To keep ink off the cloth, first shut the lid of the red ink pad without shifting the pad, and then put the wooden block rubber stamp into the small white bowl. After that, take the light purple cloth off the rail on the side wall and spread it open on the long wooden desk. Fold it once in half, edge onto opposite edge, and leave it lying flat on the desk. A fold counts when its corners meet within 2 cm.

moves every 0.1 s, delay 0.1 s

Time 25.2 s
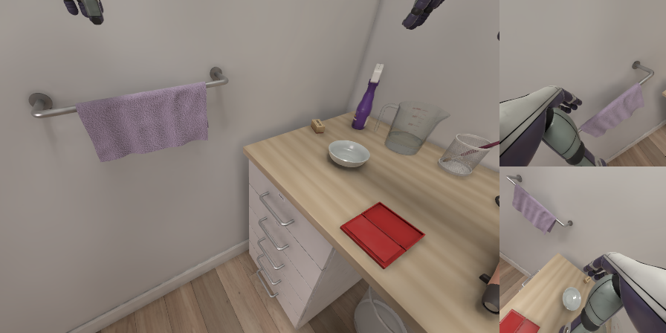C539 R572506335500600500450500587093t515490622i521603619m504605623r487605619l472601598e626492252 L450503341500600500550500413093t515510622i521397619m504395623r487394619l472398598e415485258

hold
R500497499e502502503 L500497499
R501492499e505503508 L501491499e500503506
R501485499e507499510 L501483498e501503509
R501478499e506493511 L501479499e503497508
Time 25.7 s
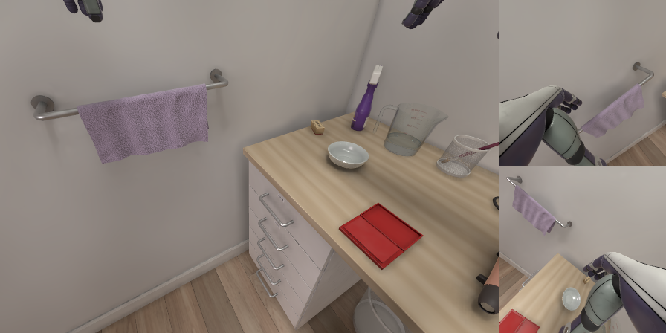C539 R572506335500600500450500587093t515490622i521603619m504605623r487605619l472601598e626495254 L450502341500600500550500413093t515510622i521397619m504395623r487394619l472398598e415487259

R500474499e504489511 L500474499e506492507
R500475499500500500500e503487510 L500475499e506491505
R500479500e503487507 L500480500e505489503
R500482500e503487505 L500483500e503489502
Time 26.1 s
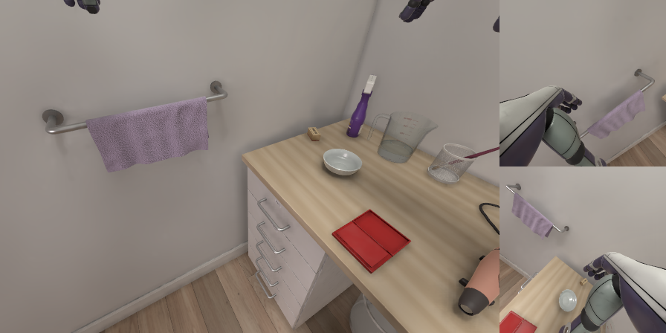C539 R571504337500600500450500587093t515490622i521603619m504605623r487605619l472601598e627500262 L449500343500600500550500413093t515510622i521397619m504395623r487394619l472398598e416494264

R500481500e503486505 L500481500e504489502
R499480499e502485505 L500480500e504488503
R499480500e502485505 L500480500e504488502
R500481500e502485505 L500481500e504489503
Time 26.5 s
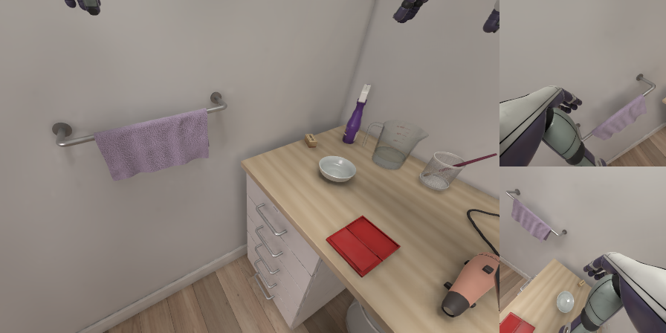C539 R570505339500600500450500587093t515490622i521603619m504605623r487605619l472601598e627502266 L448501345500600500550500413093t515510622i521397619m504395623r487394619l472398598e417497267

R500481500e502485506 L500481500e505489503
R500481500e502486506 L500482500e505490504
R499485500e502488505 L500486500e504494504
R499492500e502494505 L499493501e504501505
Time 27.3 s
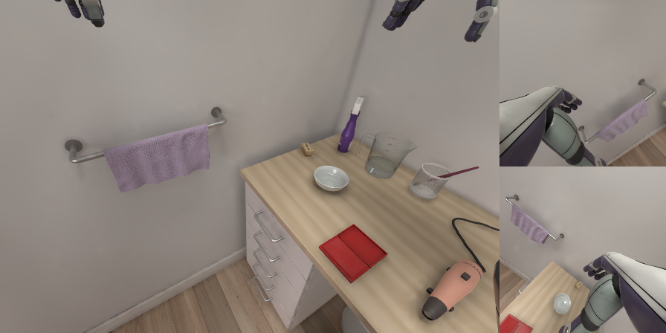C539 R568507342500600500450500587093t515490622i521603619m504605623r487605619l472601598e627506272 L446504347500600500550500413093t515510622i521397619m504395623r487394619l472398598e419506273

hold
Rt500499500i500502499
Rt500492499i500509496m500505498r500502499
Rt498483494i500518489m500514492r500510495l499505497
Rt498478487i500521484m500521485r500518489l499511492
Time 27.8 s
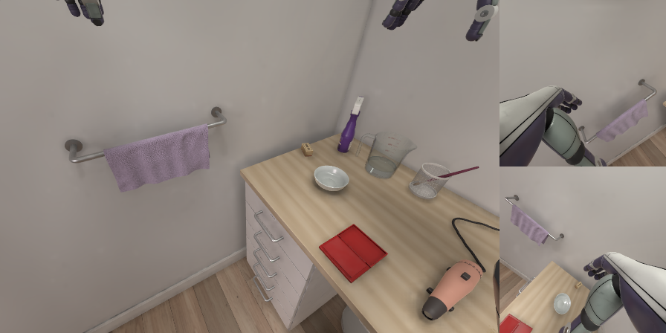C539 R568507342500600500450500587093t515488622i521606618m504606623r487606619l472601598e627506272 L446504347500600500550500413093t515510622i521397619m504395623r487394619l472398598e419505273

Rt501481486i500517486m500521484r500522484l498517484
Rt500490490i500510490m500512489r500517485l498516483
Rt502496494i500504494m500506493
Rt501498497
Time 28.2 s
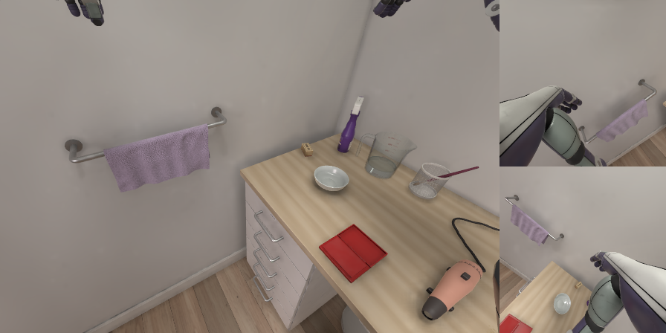C539 R568507342500600500450500587093t514464608i521629602m504630606r487629604l470618584e627506272 L446504347500600500550500413093t515510622i521397619m504395623r487394619l472398598e419505273

Rl499503496
R501504499t500500499i500500501m500500501l499501498
R502512498i500500501m500500501l500501499
R504523497500500499500t500501500r500498502l500499501
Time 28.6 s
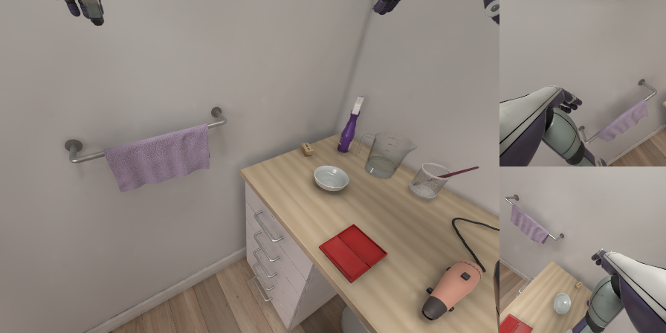C539 R569508342500600500450500587093t515463605i521630599m504632603r487632600l468624577e627506272 L446504347500600500550500413093t515510622i521397619m504395623r487394619l472398598e419505273

R507536496501501498500t500505504i500497502m500498501
R509545495t500501500r500499501
R509549494501500498500t500503502i500497502r500498502l501499502
R509551494501501498500t500509506i500494504m500497502r500497503l501498504
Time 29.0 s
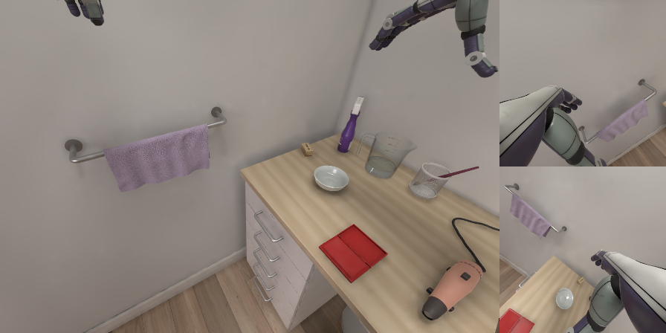C539 R571523340502600501451500587093t515466607i521628601m504630604r487630601l468623578e630510262 L446504347500600500550500413093t515510622i521397619m504395623r487394619l472398598e419505273

R509551495501501498500t500502501i500498502m500498502l500499501
R509551495501501498500t500502501i500497503m500497504r500496503l501498503
R509551495501501498500t500501500i500502499m500501500l501498503
R509551495501500498500t500510506i500497502m500499500r500497503l501497504
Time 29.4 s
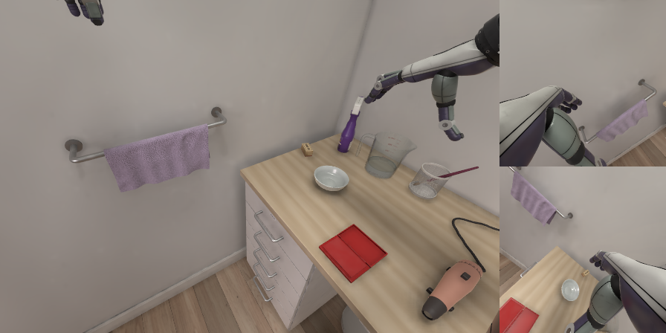C539 R576547338505600502452500588093t515470609i521624604m504628607r487627604l469621581e631512250 L446503347500600500550500413093t515510622i521397619m504395623r487394619l472398598e419505273

R509551494501500498500t500501501i500499501m500499501r500500501l500499501e500505488
R510551494501501498500t500500502i500496503m500496504r500497503l501497503e500505491
R510550495502501498500i500497503m500496504e500504495
R509550495t500501502i500496503m500495504r500496503l501497504e501505499
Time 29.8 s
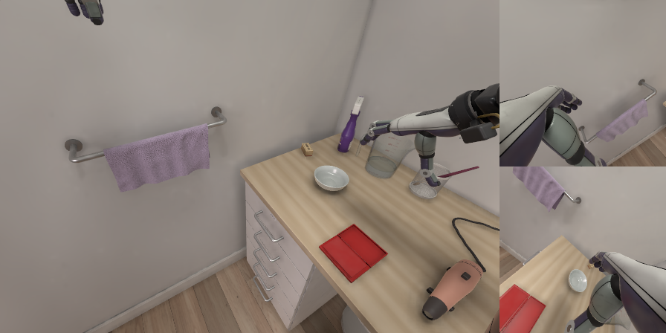C539 R580570336508600504452501588093t515473612i521622606m504626608r488625607l470618584e631513244 L446503347500600500550500413093t515510622i521397619m504395623r487394619l472398598e419505273

R509551495501501498500t500504503i500501500m500499500r500497502e502508503
R509551495501501498500t500511506i500496502m500497501r500497502l501498502e502512506
R508551495501501498500t500498499i500500501m500499501l500499501e503517506
R507550496t500500499i500496503m500497503r500498501l500498502e503522508
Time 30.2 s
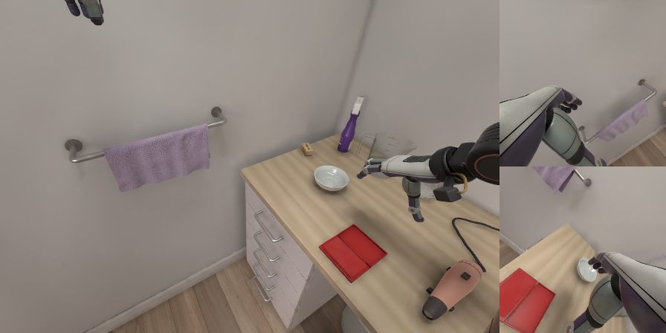C539 R584593334510599505454500589093t515477616i521620608m504622611r488620610l471615588e632517245 L446503347500600500550500413093t515510622i521397619m504395623r487394619l472398598e419505273

R506547497501500498500m500497503l500499501e502524509
R504545498t500504502i500496502m500499501r500499501e501527509
R502543498t501515505i500492503m500496501e500527509
R500536499t501500500i501500500m501500500e500524507
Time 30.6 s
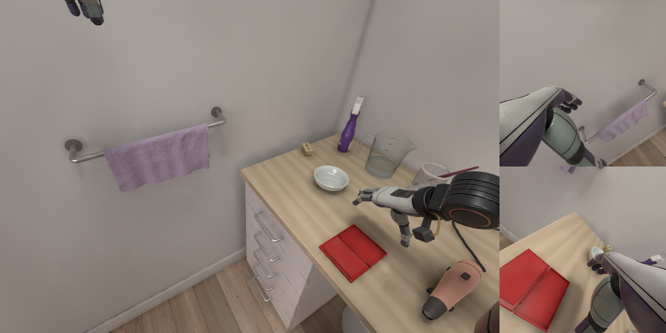C539 R586615332512599506454500589093t515478616i521616611m504619614r488618611l471613589e633528249 L446503347500600500550500413093t515510622i521397619m504395623r487394619l472398598e419505273

R500526499t500505502i500498501m500498501
R500516499t500492496i500504499m500500501
hold
R500500500t500494497
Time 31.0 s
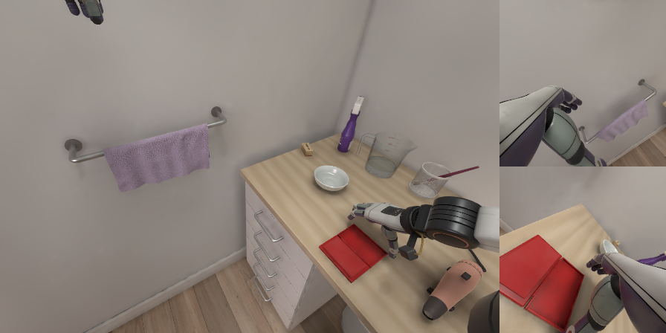C539 R587627332513599506454500589093t515484619i521613612m504617615r488618612l471613589e633536251 L446503347500600500550500413093t515510622i521397619m504395623r487394619l472398598e419505273

R500499500
hold
R500501500
R500503500
R499504500
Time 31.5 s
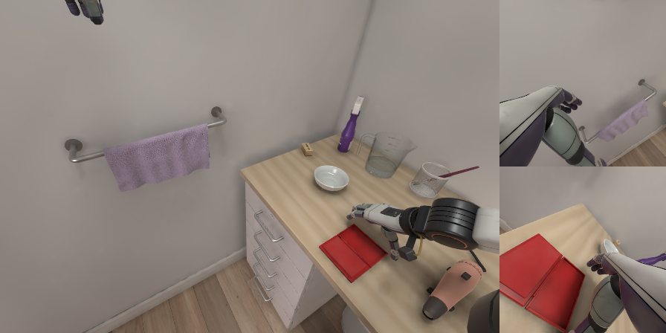C539 R587628332513599506454500589093t515478616i521616612m504617615r488618612l471613589e633537251 L446503347500600500550500413093t515510622i521397619m504395623r487394619l472398598e419505273

R499505500
R499505499
R500505500
R500505500
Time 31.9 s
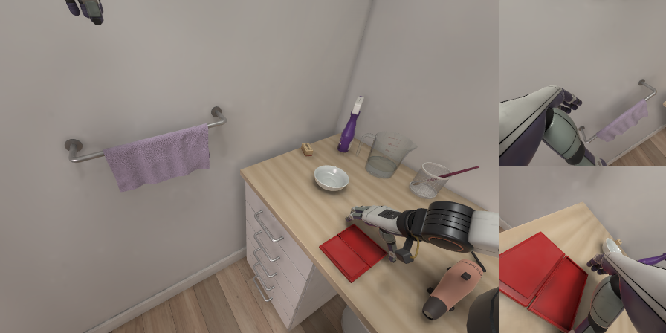C539 R586630332512599506454500589093t515478616i521616612m504617615r488618612l471613589e632538252 L446503347500600500550500413093t515510622i521397619m504395623r487394619l472398598e419505273

R500505500
R500505500
R500505499
R500505499
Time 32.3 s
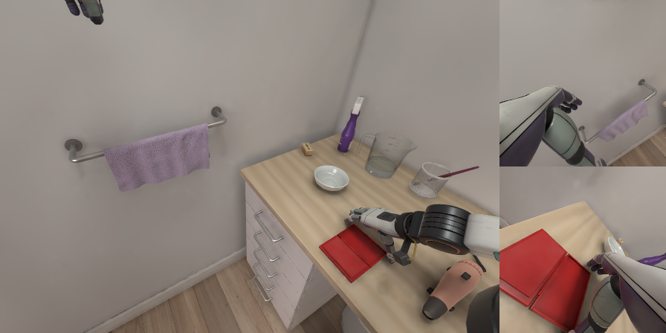C539 R586632332513599506454500589093t515478616i521616612m504617615r488618612l471613589e632540253 L446503347500600500550500413093t515510622i521397619m504395623r487394619l472398598e419505273

R500505500
R500506500
R501499500
hold
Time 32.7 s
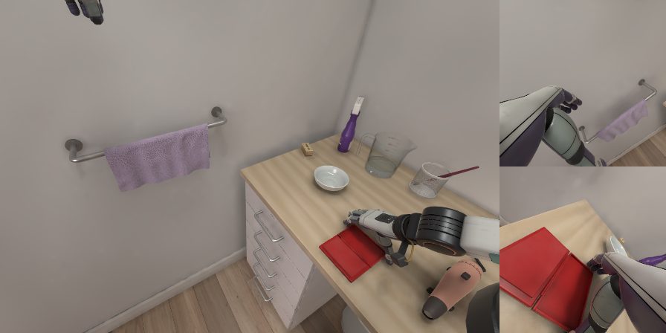C539 R586634333513599506454500589093t514477615i521616612m504617615r488618612l471613589e632541254 L446503347500600500550500413093t515510622i521397619m504395623r487394619l472398598e419505273

Rt502500500
R500500499
hold
hold
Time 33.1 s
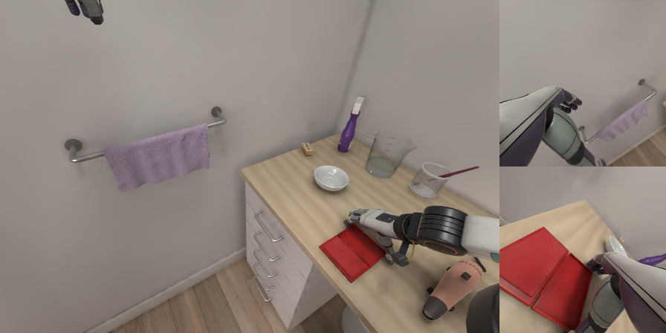C539 R586634332513599506454501589093t515477616i521616612m504617615r488618612l471613589e632541253 L446503347500600500550500413093t515510622i521397619m504395623r487394619l472398598e419505273

R500499500t501501501i500499501r500498501l500498501
R500497501501501501500t500505502i500497501m500499500r500494504l500495504
Rt500506503i500496502r500494504l500494505
Rm500499501
hold
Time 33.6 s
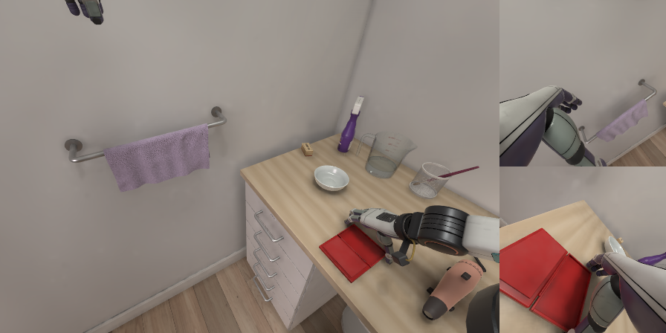C539 R586633333512599507455500589093t515480617i521613613m504617615r488613615l471609593e632541253 L446503347500600500550500413093t515510622i521397619m504395623r487394619l472398598e419505273

hold
Rt501504501i500499501m500499501r500499501
Rl500499501
Rt500504501i500498501m500498501r500498501
Rt500506501i500497501m500497501r500497501l500498502
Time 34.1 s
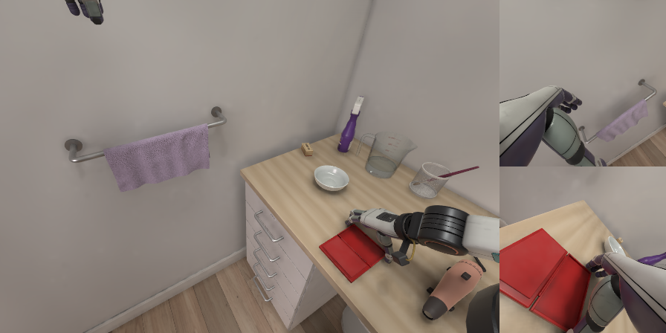C539 R586633333512599506455500589093t515482618i521611614m504616617r488611617l471607595e632541253 L446503347500600500550500413093t515510622i521397619m504395623r487394619l472398598e419505273

Rt500506502
Rm500498501
hold
Ri500499501r500499501l500499501
Rt501505502m500499501
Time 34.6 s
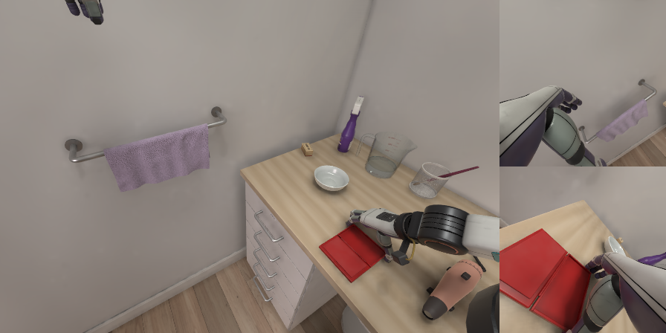C539 R586633333512599506455500589093t514483618i521609615m504612618r488608618l471604597e632540253 L446503347500600500550500413093t515510622i521397619m504395623r487394619l472398598e419505273

Ri500499501
Rt501506502i500498501m500499501r500499501l500499501
Rm500499501r499498501
Rt500507502i500498501m500498501l500498501
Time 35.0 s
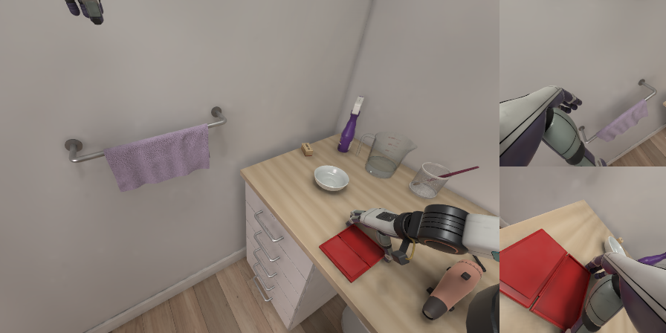C539 R586633333512599506455500589093t515484619i521608616m504612619r488607619l471603597e632540253 L446503347500600500550500413093t515510622i521397619m504395623r487394619l472398598e419505273

hold
Ri500497501r500499500
Rm500499500
hold
R500500500503500497500
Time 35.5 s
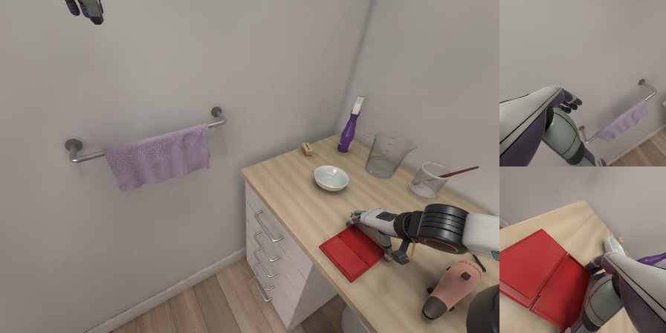C539 R586632333513599506455501589093t514485619i521607617m504610620r487605619l471601598e632540253 L446503347500600500550500413093t515510622i521397619m504395623r487394619l472398598e419505273

R499497500506499493500
R498495499508499489500i500496502
R498493498509500487500m500499501
R497491498509500486500
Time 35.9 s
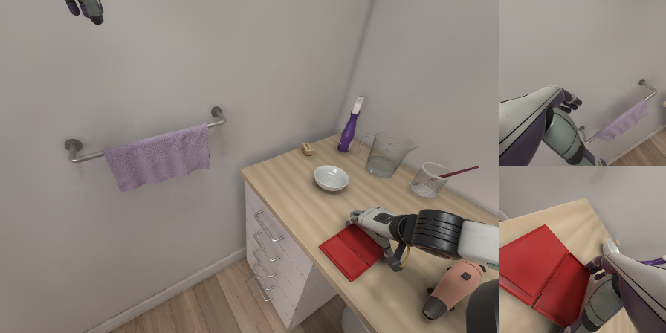C539 R586631332526596514454500589093t515488620i521609616m504610620r487605619l471601598e631545249 L446503347500600500550500413093t515510622i521397619m504395623r487394619l472398598e419505273

R498491497509500485500e501495511
R498492497509500485500e506464547
R495493498509500485500e501461566
R493494498509500486500e493474565
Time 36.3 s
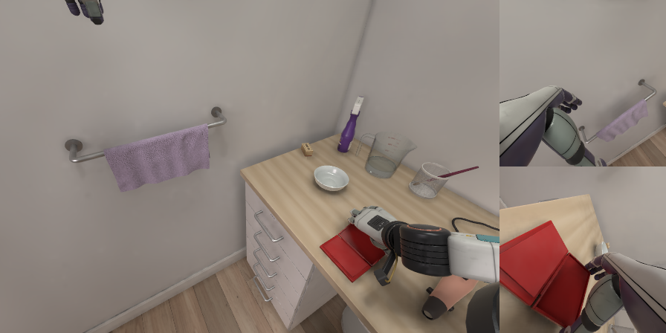C539 R586627332546585526454498589093t515488620i522609616m504610620r487605619l471601598e632542255 L446503347500600500550500413093t515510622i521397619m504395623r487394619l472398598e419505273

R494494498509500486500e487485561
R494494497508500485500e482493559
R494494497508500485500
R495495497509500485500t501502500i499494502
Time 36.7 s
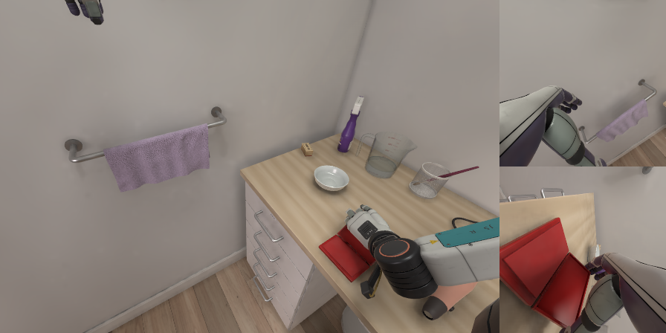C539 R584624331561571535453496588093t515488620i522609616m504609620r487605619l471601598e627534283 L446503347500600500550500413093t515510622i521397619m504395623r487394619l472398598e419505273

R495495496508500486500
R495496497507501488500e475514534
R497497498506501490500i499496501e481514523
R499499498503500494500t500501500i500499500
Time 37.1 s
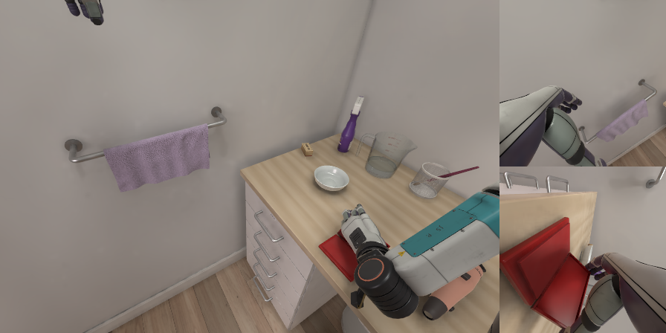C539 R582621330575550544452495588093t515487620i521608617m504609621r487605619l471601598e615539302 L446503347500600500550500413093t515510622i521397619m504395623r487394619l472398598e419505272

Rt499500500i500501500m500501500
Rt499499500i500501500r500501500l500501499
Rt500499500i500501500m500502499r500502499l500502499
Rt500498499i500501499r500502499l500502499
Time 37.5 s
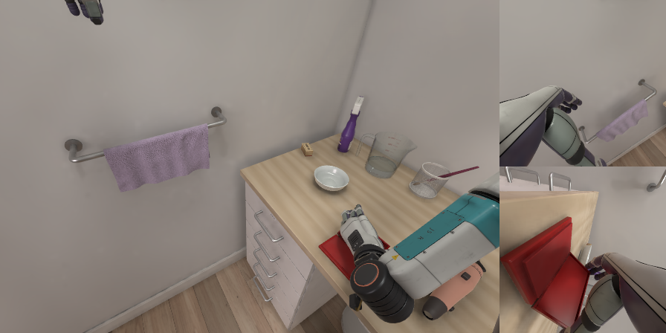C539 R581621330576547545452495588093t515486620i521610616m504610621r487606619l471602598e613541305 L446503347500600500550500413093t515510622i521397619m504395623r487394619l472398598e419505273

Rt497497498i500503498m500504497r500503498l500503498
Rt502494497i500506496m500506496r500506496l500507495
Rt502494498i500504497r500509495l500508494
Rt501496498r500508495
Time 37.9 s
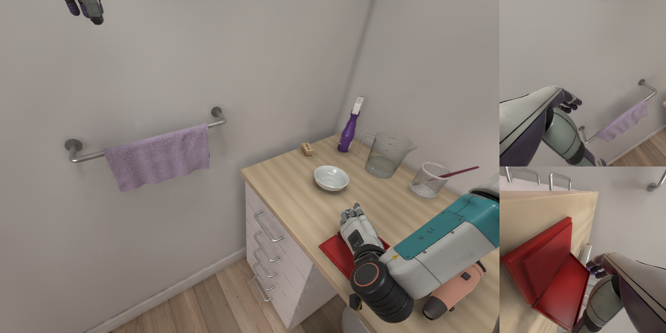C539 R582621330576547545452495588093t515481618i522615613m504615617r487610616l471608594e613541305 L446503347500600500550500413093t515510622i521397619m504395623r487394619l472398598e419505273

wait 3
Rl501501499
hold
hold
R503497501496500506500t500501500i500499500m500499500r500499501l500499501
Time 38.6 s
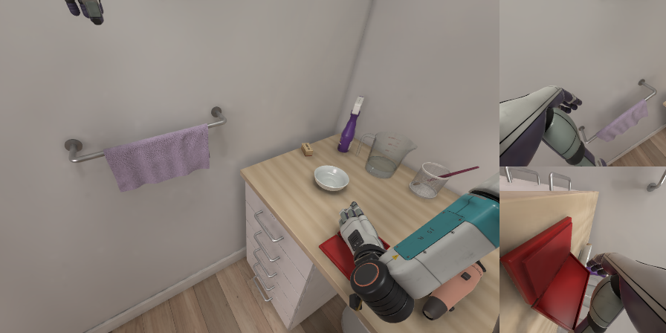C539 R582621330576547544452495588093t515479616i522615612m504617616r487617612l472612591e613541305 L446503347500600500550500413093t515510622i521397619m504395623r487394619l472398598e419505273

R507495503491499512500i500498501m500498501
R509493504490499514500t500504502i500497502r500498501e534474448 Le500500499
R509493504490498515500t500501501i500499501l500499501e525472450
R510493505490498515500t500501501r500498501l500498501e521472452
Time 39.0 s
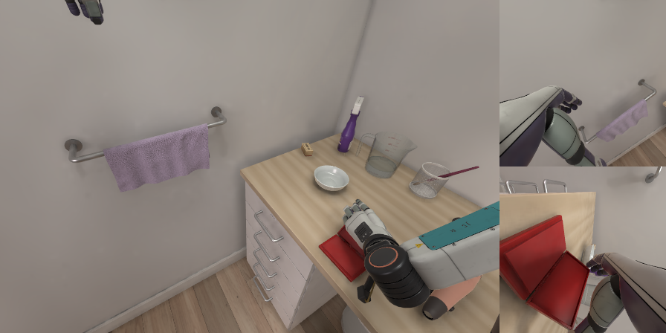C539 R584620331568562539452498588093t515480616i522614613m504615617r487616613l472611591e623533290 L446503347500600500550500413093t515510622i521397619m504395623r487394619l472398598e419505273

R509493505490498516500t500505502i500497501m500498501r500497503l500497503e516475454
R510494503490497516500t500501500i500497502m500497502r500499501e510477460
R510496502490496515500t500503501i500495503m500496503r500496502l500497503e506479467
R510498501490495514500t500502501i500496503m500496503r500496502l500496503
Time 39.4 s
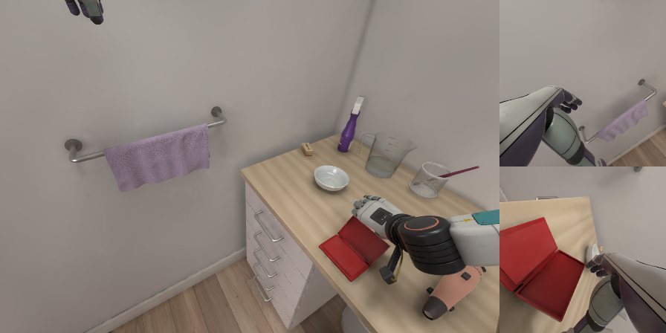C539 R587618333550581530449500586093t515484618i522611614m504613618r487613615l472608594e630522271 L446503347500600500550500413093t515510622i521397619m504395623r487394619l472398598e419505273

R509499500490494515500i500495503m500495503r500495503l500496503
R510501499490493515500t500502502i500495503m500495503l500495503
R510501499491493514500t500504502i500495502m500495502r500495502l500496503
R509501499491492514500t500507502i500495502m500495501r500495501l500496502
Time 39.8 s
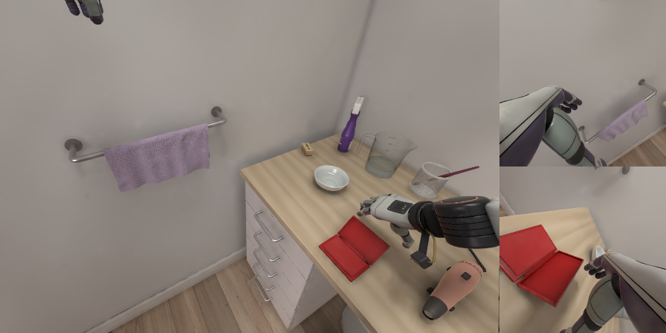C539 R591618332529594519442501581093t515486620i521605618m504608622r487608618l472603597e631513262 L446503347500600500550500413093t515510622i521397619m504395623r487394619l472398598e419505273

R510502498490492514500i500496501m500495500r500496501
R510502498490493514500t500506501m500495500r500495500
R509502499490493514500t500507501i500497501m500494501r500494500l500499501
R508503499490492514500t500506500i500495501m500494500l500497502
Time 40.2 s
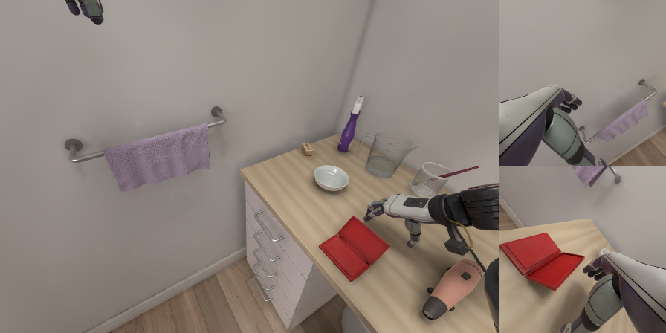C539 R595619331506600507433499574093t515493622i521600620m504602622r487602619l472599599e629507266 L446503347500600500550500413093t515510622i521397619m504395623r487394619l472398598e419505272

R507504499491492514500t500505500i500495502m500495500r500494500l500496502
R504505498492492514500t500504500i500496501m500496500r500494500l500495502
R501506498493492514500t500504500m500495500r500494500
R499508498494491514500t500504500i500498500m500495500r500494500l500499500
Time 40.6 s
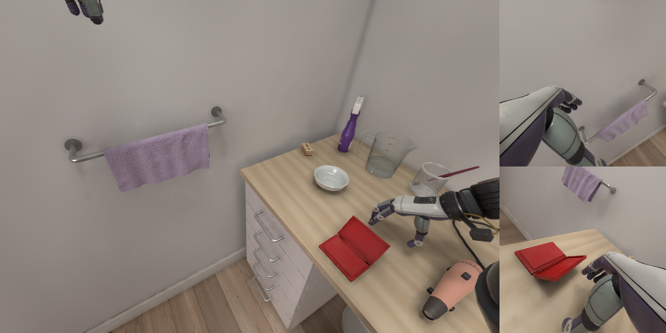C539 R597621331485599493425493566080t515500622i521595622m504595623r487595619l472595602e627510275 L446503347500600500550500413093t515510622i521397619m504395623r487394619l472398598e419505272

R497508498494491515500t500504500i500497501m500495500r500495500l500501500
R496509498494491515500t500504500i500494501m500495500r500495500l500502500
R496508498495492514500t500504500i500493501m500496500
R494502497497495508500m500497500l500498501
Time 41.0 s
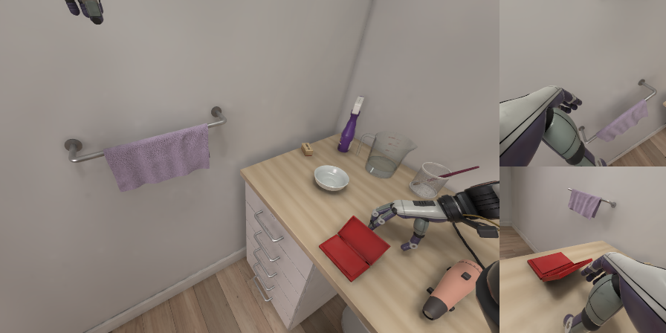C539 R596624329465592480419481556070t515505622i521591622m504589623r487588619l472595602e626520284 L446503347500600500550500413093t515510622i521397619m504395623r487394619l472398598e419505272

R492497495t500503500l501494502
R491493494501500499500t500501500i500498500l501492503
R491490494502500496500t500505500i500496500m500498500
R491488494505500492500t500511499i500493500m500496499
